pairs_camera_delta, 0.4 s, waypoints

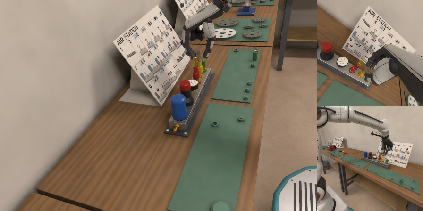R 159 -204 1031, 13 80 58, -92 -12 36, 27, tips 21 42 176, 33 91 178, 9 91 178, -14 57 94, -30 56 84. Base. Camera 598, -13 -80 -58

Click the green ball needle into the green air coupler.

position x=-5 y=-33 z=-24 rotation rx=-0.1 ry=+0.0 rz=-0.1 grip=+1 thumb thumb_x=+0 thumb_y=+0 thumb_z=+0 index index_x=+0 index_y=+0 index_z=+0 middle middle_x=+0 middle_y=+0 middle_z=+0 ring ring_x=+0 ring_y=+0 ring_z=+0 little little_x=+0 little_y=+0 little_z=+0 | base forward=+0 left=+0 turn_left=+0.0
